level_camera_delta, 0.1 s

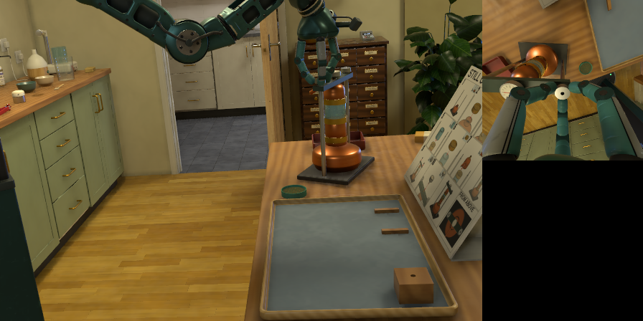R 166 224 1298, 0 100 0, -86 0 -51, 24, tips 0 -20 153, 18 10 153, -17 10 153. Base. Camera 484, -3 30 95, 100 9 0

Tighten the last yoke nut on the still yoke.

R499500500500500500505t500496500i503502500m496502500 B500500500
